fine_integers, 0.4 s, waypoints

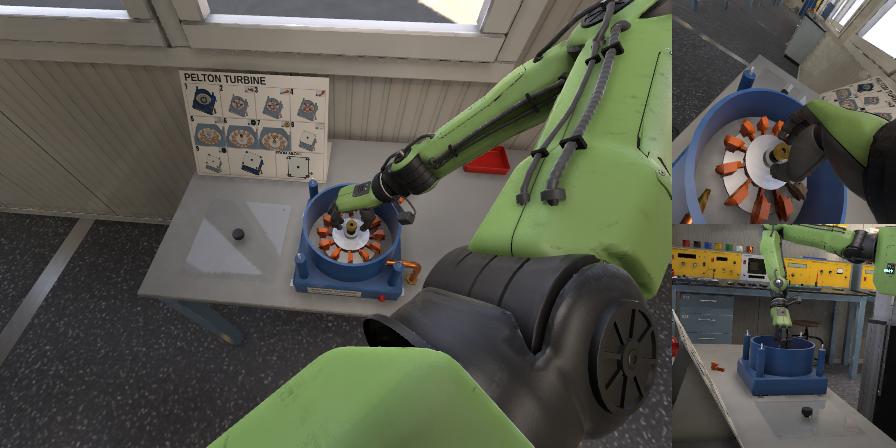R 373 -293 135, 0 0 -100, 77 64 0, 40, tips 15 19 124, 24 74 125, 6 74 126, -10 40 66. Base. Head -37 57. Camera 105 -43 708, 43 -33 -84, -61 -80 0
37300,-29320,13460,13334,28416,-16,3988,1513,1940,12413,2399,7428,12537,596,7428,12562,-991,4021,6583,0,0,0,-6508,10005

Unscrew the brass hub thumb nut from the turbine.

37305,-29397,13721,20252,24927,-333,3943,1527,2000,12401,2391,7483,12553,599,7435,12558,-993,4021,6593,10,2,1,-6503,10004
